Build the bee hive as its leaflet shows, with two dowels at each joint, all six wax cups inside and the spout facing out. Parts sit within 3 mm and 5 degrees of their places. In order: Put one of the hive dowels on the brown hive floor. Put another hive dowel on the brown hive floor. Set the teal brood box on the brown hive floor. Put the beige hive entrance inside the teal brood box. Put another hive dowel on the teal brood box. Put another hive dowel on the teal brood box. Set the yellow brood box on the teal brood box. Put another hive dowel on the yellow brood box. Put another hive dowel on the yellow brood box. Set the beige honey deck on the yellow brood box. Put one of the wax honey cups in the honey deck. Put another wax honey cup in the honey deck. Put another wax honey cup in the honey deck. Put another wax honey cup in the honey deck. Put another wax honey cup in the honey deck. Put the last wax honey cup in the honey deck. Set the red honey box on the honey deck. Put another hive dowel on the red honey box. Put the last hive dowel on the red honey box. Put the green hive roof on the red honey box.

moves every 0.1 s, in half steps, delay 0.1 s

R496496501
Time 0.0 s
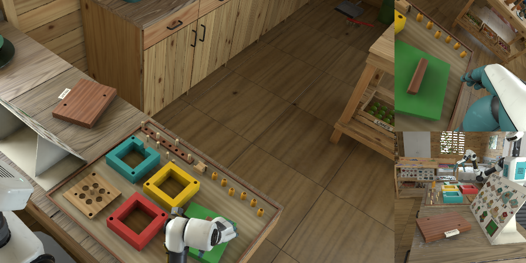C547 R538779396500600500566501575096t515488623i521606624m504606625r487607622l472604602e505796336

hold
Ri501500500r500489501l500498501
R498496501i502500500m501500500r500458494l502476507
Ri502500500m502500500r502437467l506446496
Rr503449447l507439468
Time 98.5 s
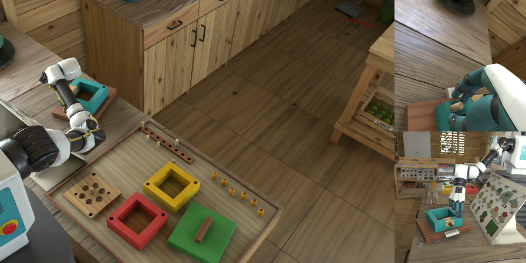C547 R386796570501600499444501583027t515526625i524568626m506568625r490541559l478540554e430761478

Rl501498503
Rr500500502l501499503
R500492497r500500502
R500484497r500500502l501500502
R500470497r500500502l500500502
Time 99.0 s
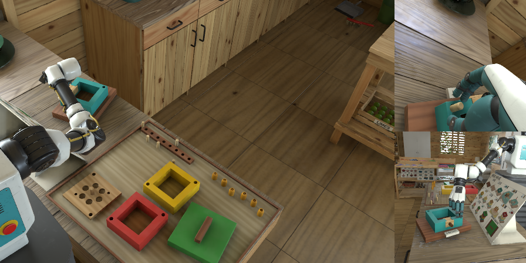C547 R386796570501600499444501583029t515525625i524569625m507569625r490540563l479539558e431761478

R500454497r500500502
R499448498
R497454500r500500501
R497468500
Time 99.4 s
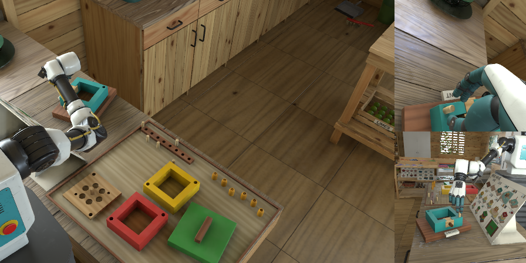C547 R386789570501600500444501583029t515525625i524569625m507569625r490540565l478539560e431758480

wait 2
R499496496
hold
B500500499
R500496497 B501502491
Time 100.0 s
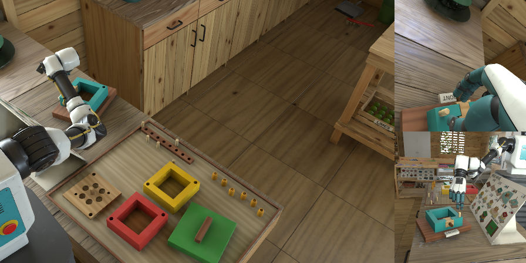C547 R386785570501600500444501583029t515525625i524569625m507569625r490540566l478539560e431757481

B504506477
B507511461
B508514447
B509516438
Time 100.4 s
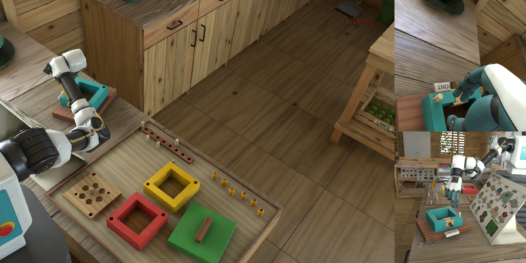C547 R396785569501600499450501586029t515525625i524569625m507569625r490540566l478539560e435757477

B511518433
B511518434
B510516439
B508513448
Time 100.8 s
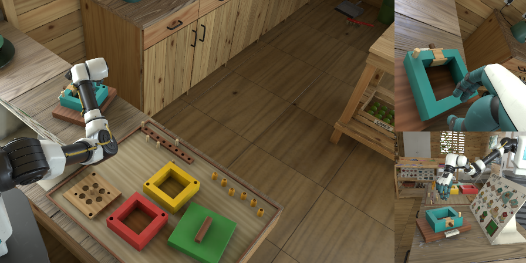C547 R423785561501600500467501594029t515525625i524569625m507569625r490540566l478539560e443757463

B506510461
B504506476
hold
hold
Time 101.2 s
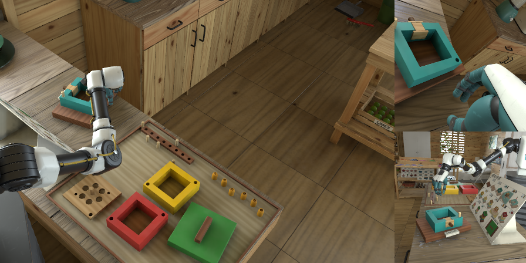C547 R439785554500600499479501598029t515525625i524569625m507569625r490540566l478539560e447757454

hold
hold
hold
R531492491500514500500
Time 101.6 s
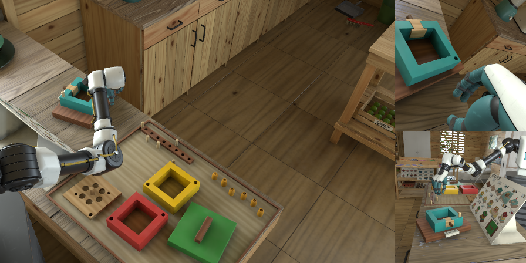C547 R440785554500600499479501598029t515525625i524569625m507569625r490540566l478539560e447757454

R568492485500526500500
R580494482500534500500
R570498481500536500500
R560500483501536498500
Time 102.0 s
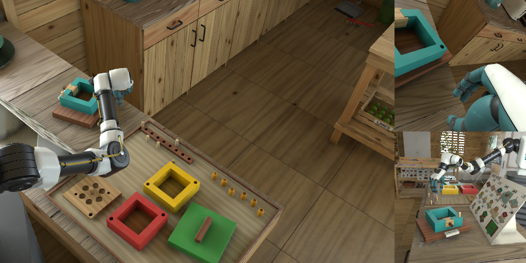C547 R450784552500600499495501600029t515525625i524569625m507569625r490540566l478539560e455754450

R554506487501536498500
R550516489500536500500
R550526489500536500500
R547538490500536500500
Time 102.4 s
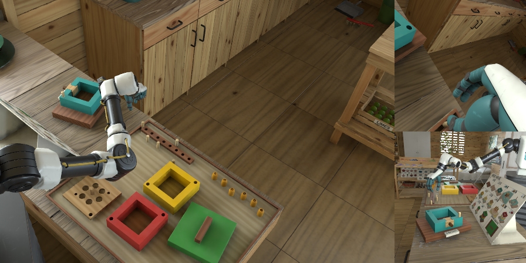C547 R462787549500600499521501598029t515525625i524569625m507569625r490540566l478539560e459753446

R540550491501534498500
R528550494501524498500
R515542496500512500500
R505522498
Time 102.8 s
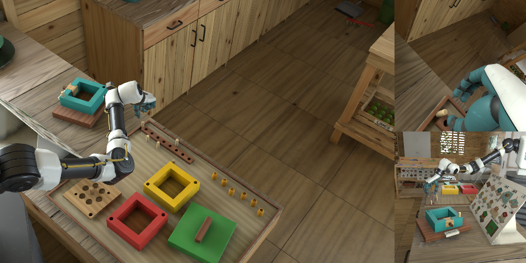C547 R471797548500600499543501590029t515525625i524569625m507569625r490540566l478539560e457756445

hold
R499496497501500498500
hold
hold
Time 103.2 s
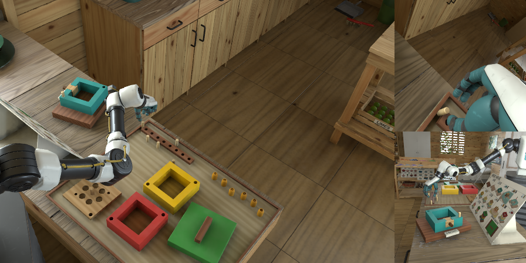C547 R472800548500600499544501590029t515525625i524569625m507569625r490540566l478539560e456757445

R496512498
R496530498
R496538498
R496534498
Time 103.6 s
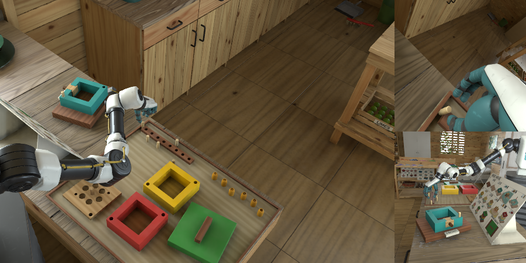C547 R472803548500600499544501590029t515525625i524569625m507569625r490540566l478539560e455759445

R499526497
R497520496
R499510497
hold
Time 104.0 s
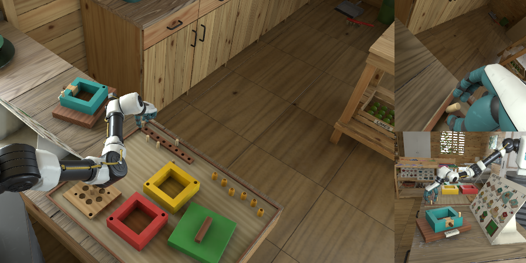C547 R472810548500600499544501590029t515525625i524569625m507569625r490540566l478539560e452761445

hold
hold
Rt500506500i500495500m500495500
hold
Ri500495500m500495500
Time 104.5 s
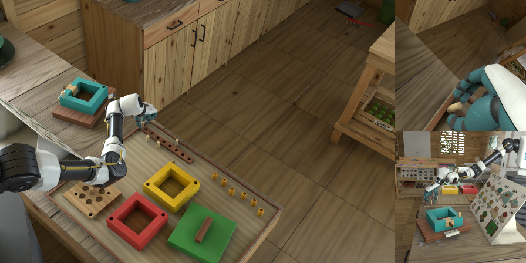C547 R472811548500600500544500590023t515528625i524566625m507566625r490540566l478539560e451761445

Rt500505500i500495500m500495500
Rt500505500i500495500m500495500
Rt500505500i500495500m500495500
Rt500505500i500495500m500495500
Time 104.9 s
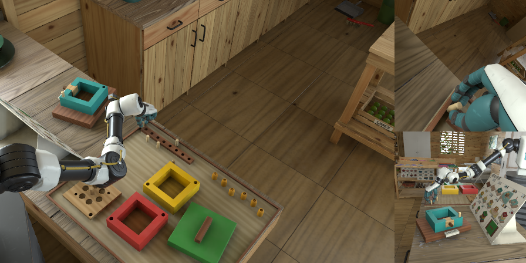C547 R472811548500600500544500590009t515535625i524559625m507559625r490540566l478539560e451761445

Rt500505500i500495500m500495500
Rt500501500i500495500m500497500
Rt500502500i500497500m500499500
Rt500507498i499498499m500497499
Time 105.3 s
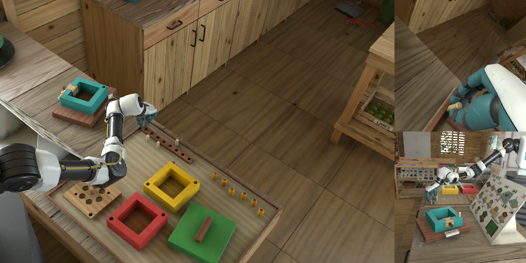C547 R472811548500600500544500590005t515535625i524555626m507556626r490540566l478539560e451761445

Rt501512496i499497498m499496498r500500497l501501498
Rt501515495i499496498m499494497
Rt501513496i499495498r500500497l501501497
R496492498i499494498m500493497r500500497l501500497
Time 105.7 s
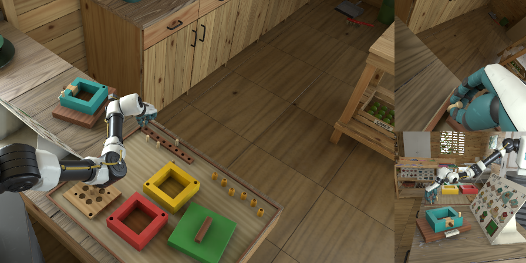C547 R472811548500600500544500590003t515538624i524555625m506557626r490540563l479540558e451761445

R497488496
R497478496r500500497l500500498
R497468496
R496452498i498495498m499492496r500501497l500500498
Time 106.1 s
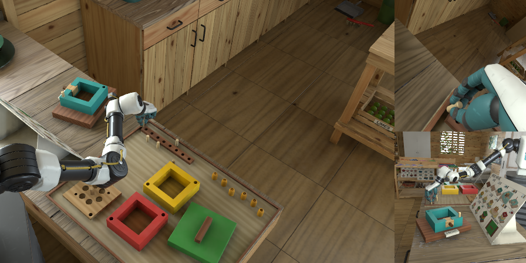C547 R471808548500600500544500590002t515538625i524555625m506557626r490540560l479540555e452761445

R497438501
R500424504r500501498l500501498
R505416512
R513422520m500493497r500501498l500501498
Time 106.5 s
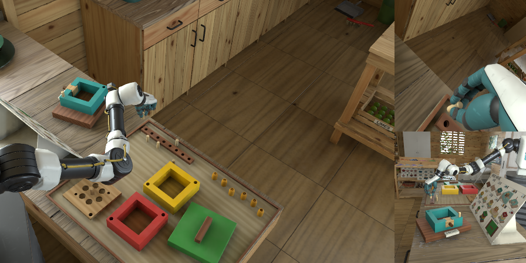C547 R472795549500600500544500590002t515538625i524555625m506556625r490541558l479540553e456757446

R517442529500498500500
R514464525
R504482513r499502499l500501499
R499494502
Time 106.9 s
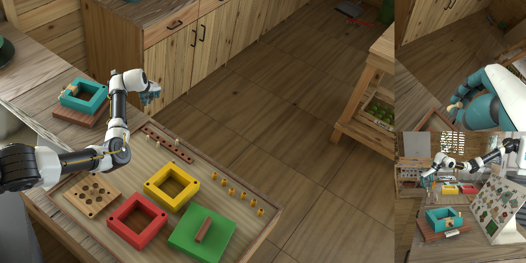C547 R475785554500600500544500590002t515538625i524555625m506556626r490542556l478541551e454752453

hold
hold
hold
hold
B502500504
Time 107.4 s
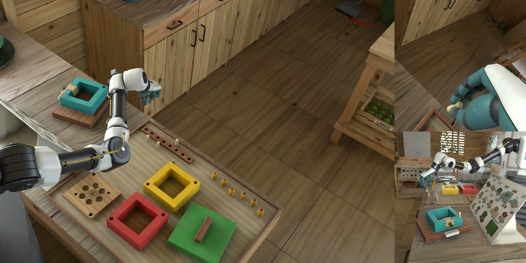C547 R475785554500600500544500590002t515538625i524555625m506556626r490543555l478542550e454752453

B507499518
B514498536
B519497550
B522497557
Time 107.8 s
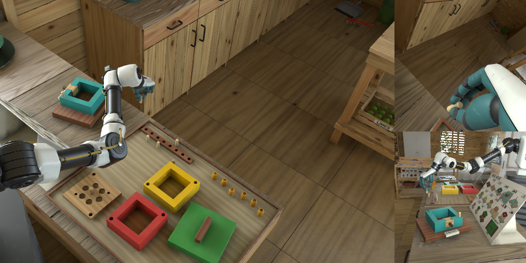C547 R465784562500600500538500592002t515538625i524555625m506556626r490543555l478542550e449752461

B522497557
B518497548
B512498533
B505500515
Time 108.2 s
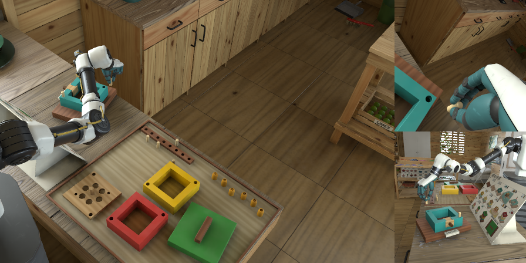C547 R431786587500600499523501597002t515538625i524555625m506556626r490543555l478542550e432752483

Rt500512496
hold
hold
hold
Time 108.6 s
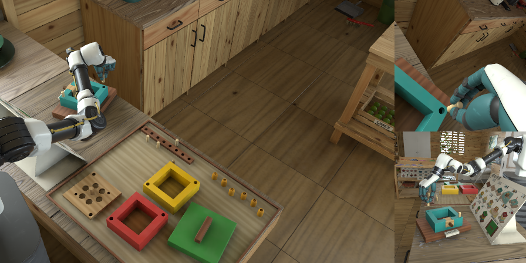C547 R426785588500600500520500598002t515538625i524555625m506556626r490543555l478542550e430751485

hold
hold
hold
hold
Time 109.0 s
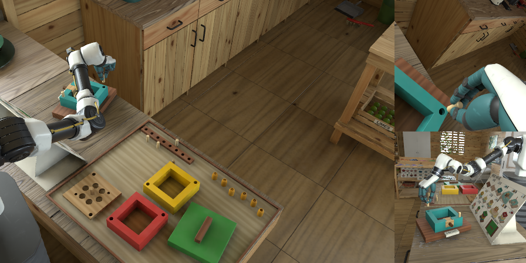C547 R425785589500600500520500598002t515538625i524555625m506556626r490543555l478542550e429752486

R501510496
R501526496
R500530497
R501518498
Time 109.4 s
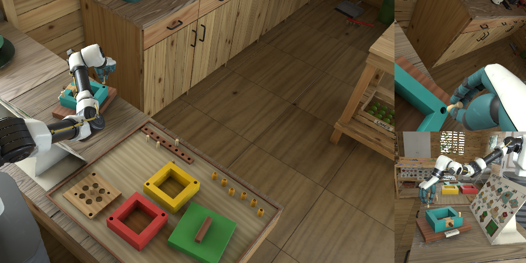C547 R426788589500600500520500598002t515538625i524555625m506556626r490543555l478542550e429753485

R500508497
hold
hold
hold
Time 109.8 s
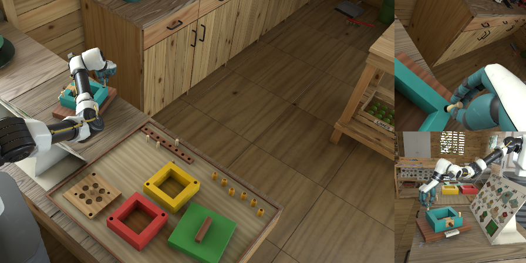C547 R426791589500600500520500598002t515538625i524555625m506556626r490543555l478542550e428754485

hold
R498498499
R497498500
R496502499
R496508499
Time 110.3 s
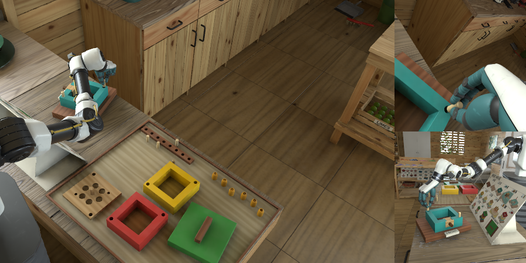C547 R426792589500600500520500598002t515538625i524555625m506556626r490543555l478542550e428754485

R498512499
R500510497
R500508497t499511496m500492496
R500506497
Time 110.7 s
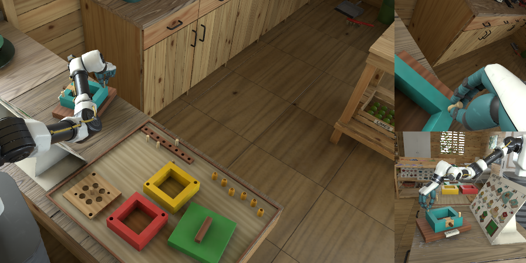C547 R425795589500600500520500598002t515538625i524555625m506556626r490543555l478542550e426754485

hold
R500498497
hold
hold
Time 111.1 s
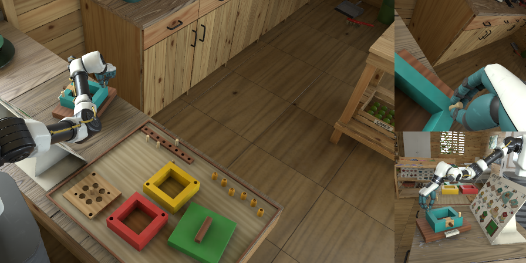C547 R425796589500600500520500598002t514538625i524554625m506556625r490543555l478542550e426755485

Rt500506498i500498499m500496498
Rt500499500i500499500m500499500
Rt500498500i500502500m500502500
Rt500496500i500505500m500504500
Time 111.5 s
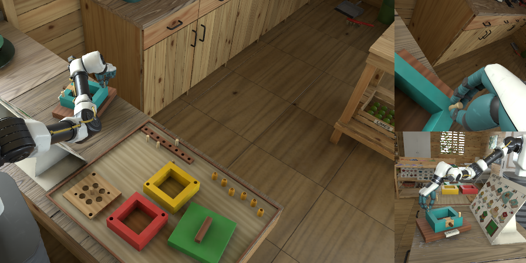C547 R425796589500600500520500598004t514536625i524554625m506556626r490543555l478542550e426755485

Rt500491499i500512500m500511499r500499502l500499501
Rt500489499i500514500m500512499r501497504l501498505
Rt501492500i500509500m500508500r500499504l501499504
Rt501497500r500499507l501499506
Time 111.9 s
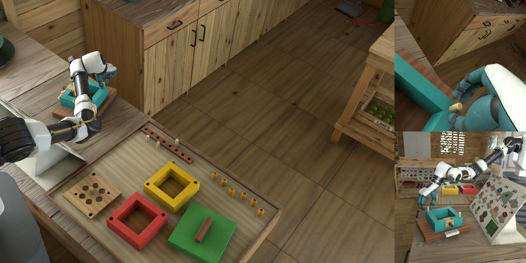C547 R425796589500600500520500598026t514527624i524567625m506568625r490541558l478540553e426755485

Rr500499505
Rm500499500r500499505l500499504
R500492497r500500502
R500484497r500500502
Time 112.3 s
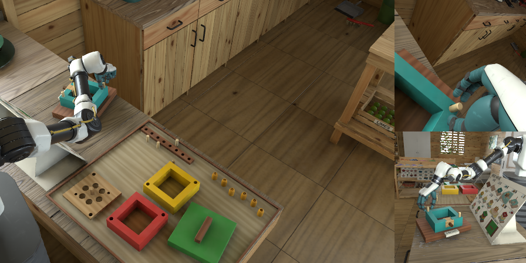C547 R425796589500600500520500598028t515525624i524569625m506569625r490540565l478539559e426755485

R500470497
R501456496
R501448496
R498452496
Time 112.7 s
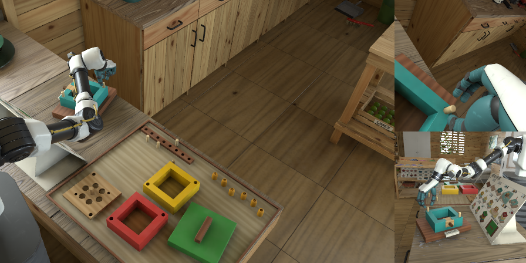C547 R426789589500600500520500598028t515525624i524569625m506568625r490540566l478539559e427753485

R497466497
R498482496
hold
R500496497
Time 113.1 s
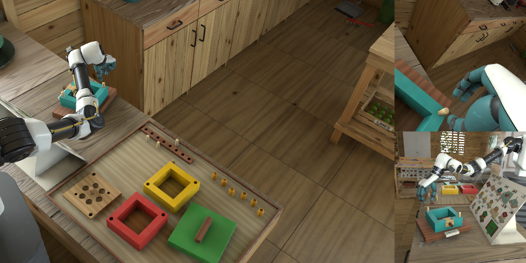C547 R425784589500600500520500598028t515525624i524569625m506568625r490540566l478539559e429751486

hold
hold
B495500493
B485499479
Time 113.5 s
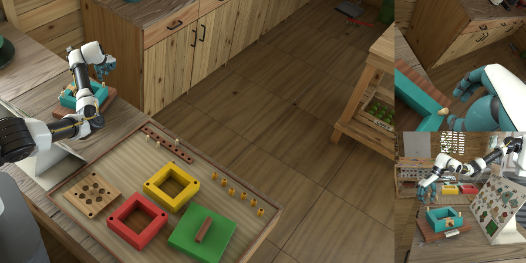C547 R426784589500600500520500598028t515525624i524569625m506568625r490540566l478539559e429751486

B474499465
B465499452
B457499442
B451500434
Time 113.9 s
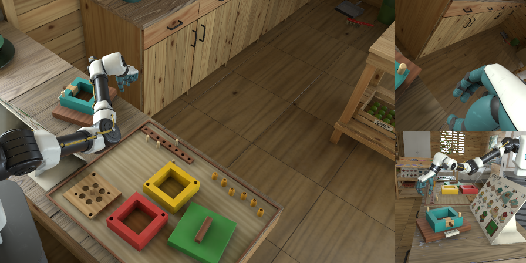C547 R456784570500600499532500595028t515525624i524569625m506568625r490540566l478539559e445751470

B448500429
B447500427
B449500430
B453500435
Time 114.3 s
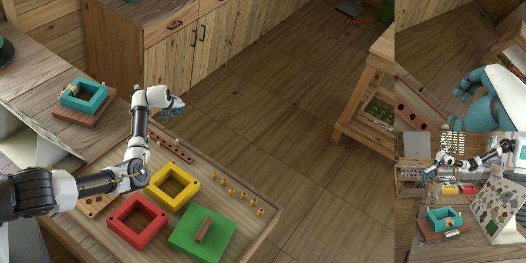C547 R504784526500600500551500586028t515525624i524569625m506568625r490540566l478539559e470751433

B458500442
B466500453
B475499466
B486499480
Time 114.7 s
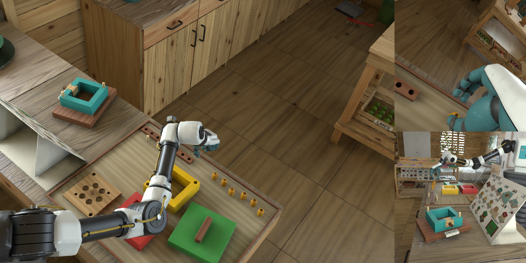C547 R533784486500600500565500576028t515525624i524569625m506568625r490540566l478539559e485751398

hold
hold
hold
hold
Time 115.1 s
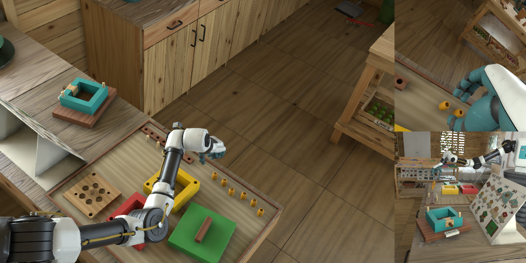C547 R536785482500600500567500575028t515525624i524569625m506568625r490540566l478539559e487751391

hold
hold
hold
hold
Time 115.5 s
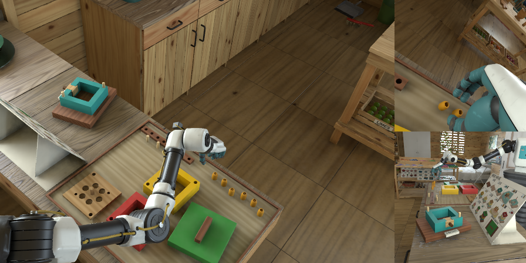C547 R536784481500600500567500575028t515525624i524569625m506568625r490540566l478539559e488751391

hold
hold
R468496498500498500500t500495500i500504500m500505500
R440498497t500491500i500509500m500509500
